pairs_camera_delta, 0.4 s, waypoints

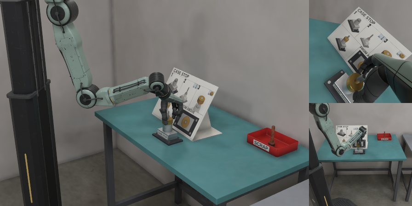R 80 79 2046, 1 94 35, 66 -27 70, 61, tips 14 15 148, 30 94 150, 8 95 150, -13 49 80. Base. Camera 907, -1 -94 -35

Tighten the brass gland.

position x=-15 y=+1 z=+0 rotation rx=+0.0 ry=-1.0 rz=+0.2 grip=-2 thumb thumb_x=+6 thumb_y=+2 thumb_z=+0 index index_x=+0 index_y=+0 index_z=+0 middle middle_x=+0 middle_y=+0 middle_z=+0 ring ring_x=+0 ring_y=+0 ring_z=+0 | base forward=+0 left=+0 turn_left=+0.0
